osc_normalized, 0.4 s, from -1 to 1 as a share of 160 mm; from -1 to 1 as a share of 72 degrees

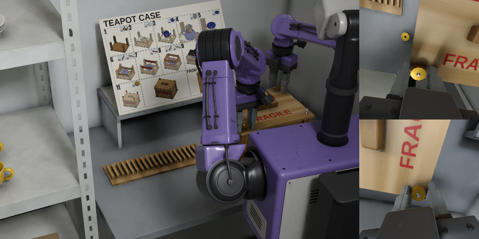R 661 -174 175, 0 0 -100, 86 51 0, 34. L 473 22 172, 0 0 -100, 13 -99 0, 34. Base. Camera -871 629 1133, 80 -24 -54, -28 -96 1

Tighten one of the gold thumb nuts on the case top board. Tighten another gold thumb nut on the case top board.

[0.000, -0.001, -0.001, 0.001, 0.000, -0.122, 0.94, -0.003, 0.002, 0.002, 0.000, -0.002, -0.125, 0.90, 0.000, 0.000, 0.000]
